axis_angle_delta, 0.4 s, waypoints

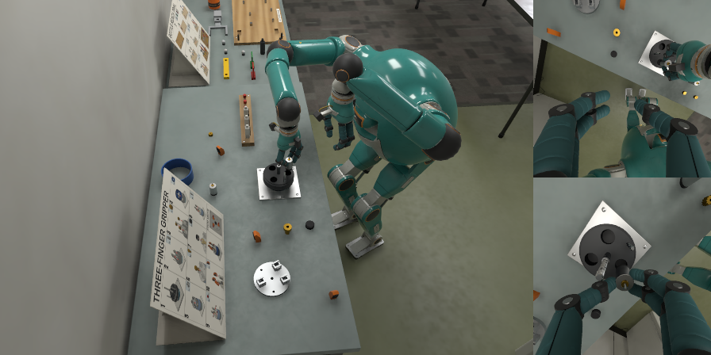R 511 64 127, -6 -1 -100, -94 -34 6, 14, tips 0 -15 144, 12 18 145, -12 15 145. L 458 218 344, 0 0 -100, 0 -100 0, 33, tips 0 26 145, 12 -25 147, -12 -25 147. Base. Camera 1008 862 1153, -29 -57 -77, -89 46 0

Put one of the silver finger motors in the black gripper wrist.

right position: 0.0 -0.1 -1.1; rotation: 0.52 -0.79 -0.31 0.4; gripper: 0.0; thumb: 0.0 1.9 -1.0; index: 0.0 -1.7 -0.6; middle: 0.0 -1.5 -0.6
left position: 0.0 0.0 0.0; gripper: 3.3; thumb: 0.0 0.0 0.0; index: 0.0 0.0 0.0; middle: 0.0 0.0 0.0
base: 0.0 0.0 0.0
